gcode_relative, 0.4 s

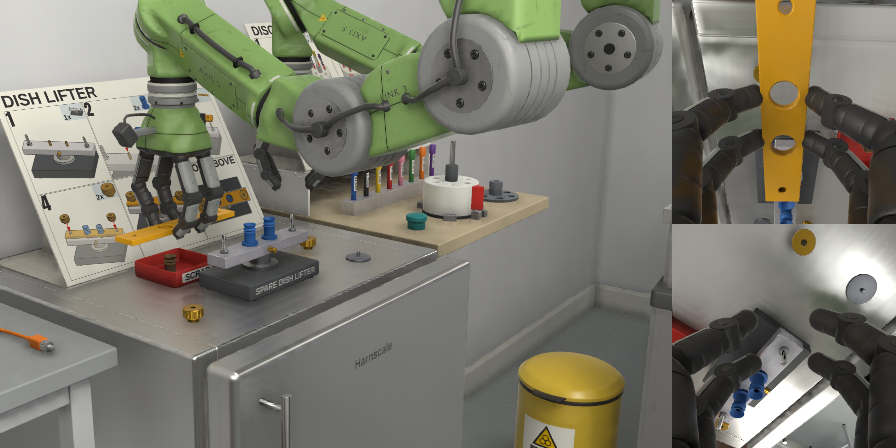R 534 -155 131, 0 1 -100, -83 -56 0, 35, tips 18 -25 147, 18 26 146, -18 26 147, -18 -26 147. L 522 120 126, 0 0 -100, 100 -9 0, 26, tips 18 20 146, 18 -21 146, -18 -21 146, -18 21 146. Base. Camera -214 927 422, 51 -82 -27, -85 -53 1

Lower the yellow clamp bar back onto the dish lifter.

T1 G91 G1 X5.9 Y-13.5 Z-3.2 A0.0 B-0.1 C14.1 S34.9
T2 G91 G1 X-1.8 Y-30.3 Z0.1 A0.0 B0.0 C0.0 S10.7
